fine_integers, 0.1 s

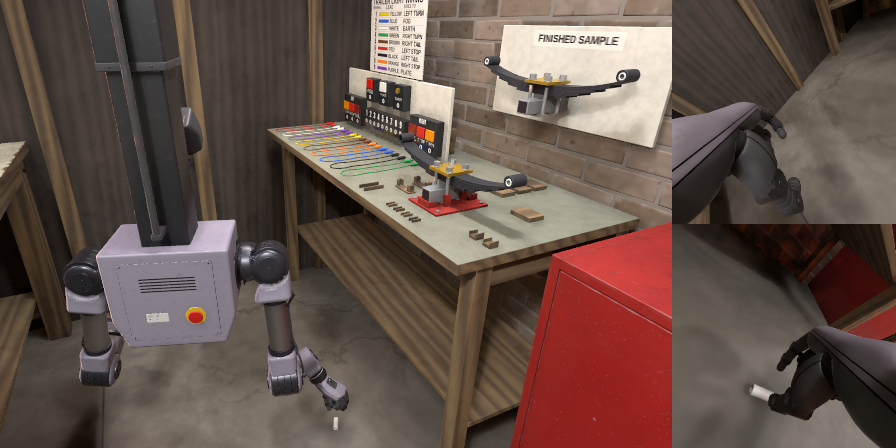R 206 -408 77, -11 1 -99, -31 -95 2, 20, tips 15 22 124, 23 70 126, 5 43 74, -11 40 66, -27 37 59. L 441 299 424, 0 0 -100, -100 1 0, 38, tips 15 -10 115, 24 -82 117, 5 -43 74, -11 -40 66, -27 -38 59. Base. Camera -992 -300 1353, 91 -8 -41, -10 -100 -1
20639,-40769,7669,30937,-4993,-1757,1958,1480,2214,12433,2256,7030,12550,500,4313,7379,-1129,3994,6623,-2701,3747,5938,44068,29894,42367,-22129,22277,-1,3786,1548,-1002,11493,2397,-8243,11666,500,-4333,7393,-1131,-4007,6586,-2711,-3788,5905,0,0,0

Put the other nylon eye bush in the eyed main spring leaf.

20709,-40661,4746,30955,-4969,-1677,1969,1524,2259,12430,2283,6974,12540,500,4316,7378,-1142,3986,6592,-2714,3734,5930,44091,29935,42351,-22131,22281,-3,3763,1555,-994,11494,2370,-8244,11669,500,-4311,7395,-1139,-4005,6594,-2741,-3783,5878,-15,-17,0
